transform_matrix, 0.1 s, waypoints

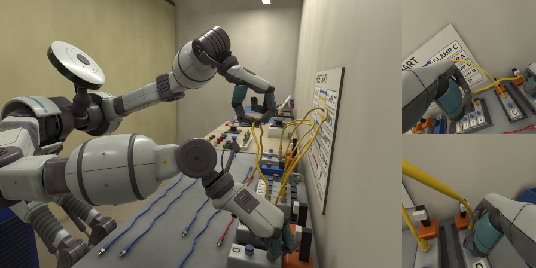R 1031 -399 80, 27 35 -90, 82 -58 1, 0, tips 25 42 133, 27 70 135, 9 56 79. L 959 -201 308, 9 2 -100, -99 -7 -9, 0, tips 25 -47 133, 28 -65 135, 9 -56 79. Base. Camera 1027 -892 433, -30 93 -22, 95 32 1
right matrix: 0.515 0.815 0.265 1.031 0.735 -0.579 0.353 -0.399 0.441 0.013 -0.897 0.080; gripper: 0.000; thumb: 0.025 0.042 0.133; index: 0.027 0.070 0.135; middle: 0.009 0.056 0.079
left matrix: 0.076 -0.993 0.088 0.959 -0.997 -0.075 0.016 -0.201 -0.010 -0.089 -0.996 0.308; gripper: 0.000; thumb: 0.025 -0.047 0.133; index: 0.028 -0.065 0.135; middle: 0.009 -0.056 0.079
base: 0.000 0.000 0.000

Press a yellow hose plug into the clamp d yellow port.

right matrix: 0.517 0.816 0.260 1.031 0.735 -0.578 0.354 -0.398 0.439 0.008 -0.898 0.068; thumb: 0.027 0.056 0.127; index: 0.030 0.056 0.127; middle: 0.009 0.055 0.079
left matrix: 0.069 -0.994 0.086 0.959 -0.998 -0.068 0.016 -0.201 -0.010 -0.086 -0.996 0.308; gripper: 0.001; thumb: 0.025 -0.054 0.130; index: 0.029 -0.058 0.131; middle: 0.009 -0.055 0.079
base: 0.001 0.000 0.000
